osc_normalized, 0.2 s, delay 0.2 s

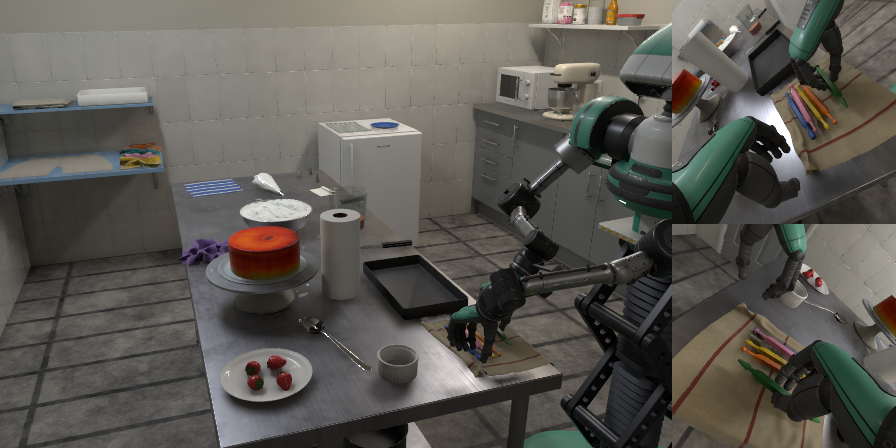R 456 -9 874, 3 0 -100, 100 -5 3, 9, tips 15 35 125, 21 60 126, 4 59 125, -12 55 122, -28 56 109. L 589 110 906, 0 1 -100, 0 100 1, 36, tips 15 -21 124, 21 -72 125, 4 -73 125, -13 -73 122, -28 -75 109. Base. Camera 1228 1047 1594, -31 -89 -34, -94 33 -1

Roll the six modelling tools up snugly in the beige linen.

[0.063, 0.003, 0.033, 0.006, -0.127, 0.022, 1.00, 0.000, 0.000, 0.000, 0.000, 0.000, 0.000, 0.000, 0.000, 0.000, 0.000, 0.000, 0.000, 0.000, 0.000, 0.000, 0.000, 0.000, 0.000, 0.000, 0.000, 0.000, 0.26, 0.000, 0.000, 0.000, 0.000, 0.000, 0.000, 0.000, 0.000, 0.000, 0.000, 0.000, 0.000, 0.000, 0.000, 0.000, 0.000, 0.000, 0.000]
